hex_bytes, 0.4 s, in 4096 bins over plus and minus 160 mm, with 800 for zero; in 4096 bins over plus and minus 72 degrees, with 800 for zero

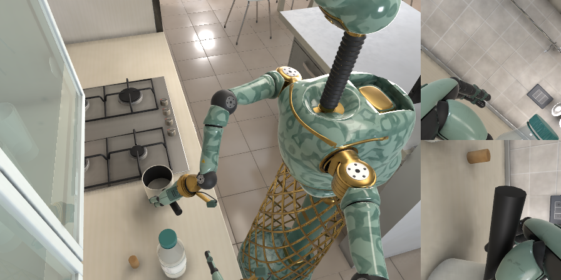R -141 825 494, -30 80 52, -86 0 -50, 42, tips 13 12 105, 18 66 105, 3 66 105. L -42 743 247, -67 0 74, 74 -3 67, 81, tips 13 11 103, 18 -89 104, 3 -90 106. Camera 910, 0 75 66, 100 0 0

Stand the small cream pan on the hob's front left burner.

7FA7FE7F7800800800A1B8028428017FF7A18078017AA801800800800800800800000800800800800800800800800800
